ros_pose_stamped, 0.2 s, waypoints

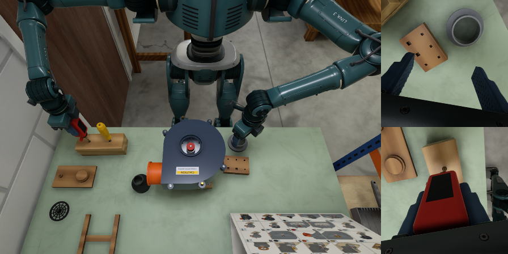R 344 -483 951, 0 -1 -100, -100 -2 0, 42. L 370 131 923, 0 0 -100, -64 77 0, 79. Base. Camera 736 -60 1635, -50 -1 -87, 0 100 -1
right_pose: {position: {x: 0.3445, y: -0.4833, z: 0.9511}, orientation: {x: 0.714, y: -0.700, z: 0.004, w: 0.002}}
right_gripper: {position: 0.0419}
left_pose: {position: {x: 0.3701, y: 0.1307, z: 0.9227}, orientation: {x: -0.341, y: 0.940, z: 0.000, w: 0.000}}
left_gripper: {position: 0.0794}
base: {forward: 0.0000, left: 0.0000, turn_left: 0.000}

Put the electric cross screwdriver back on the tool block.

right_pose: {position: {x: 0.3449, y: -0.4825, z: 0.9461}, orientation: {x: 0.715, y: -0.699, z: 0.002, w: 0.000}}
right_gripper: {position: 0.0291}
left_pose: {position: {x: 0.3701, y: 0.1308, z: 0.9230}, orientation: {x: -0.341, y: 0.940, z: 0.001, w: 0.000}}
base: {forward: 0.0001, left: 0.0001, turn_left: 0.000}
